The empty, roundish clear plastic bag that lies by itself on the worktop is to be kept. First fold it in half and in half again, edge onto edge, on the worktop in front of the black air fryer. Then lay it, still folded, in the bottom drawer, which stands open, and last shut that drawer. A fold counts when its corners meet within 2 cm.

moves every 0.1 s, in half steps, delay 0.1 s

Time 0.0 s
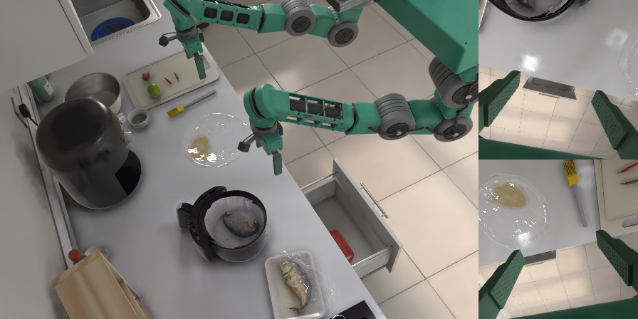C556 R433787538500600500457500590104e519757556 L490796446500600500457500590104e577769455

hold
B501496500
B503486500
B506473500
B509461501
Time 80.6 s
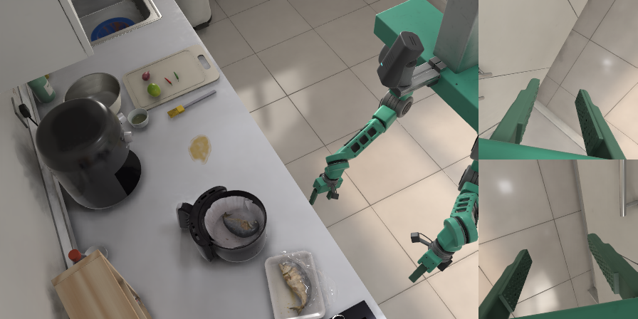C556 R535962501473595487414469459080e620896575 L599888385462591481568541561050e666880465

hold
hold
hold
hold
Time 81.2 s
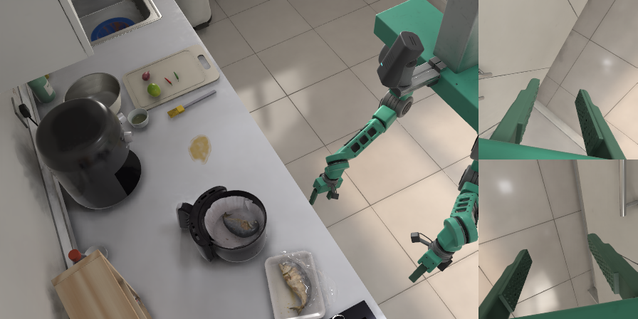C556 R535962501472595487414469459080e620896575 L599888385462591481568541561050e666880465

done
